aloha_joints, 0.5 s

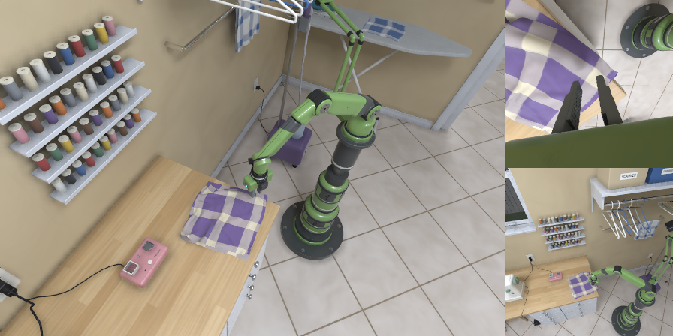R joints -11 60 76 -16 50 -105, 499 88 808, 1 -3 -100, -97 -26 0, 26. Camera 816 718 1866, -26 -56 -78, -94 35 6
[-0.192, 1.050, 1.333, -0.284, 0.878, -1.832, 0.25]

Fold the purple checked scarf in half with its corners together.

[-0.162, 1.125, 1.131, -0.431, 0.988, -2.030, 0.25]
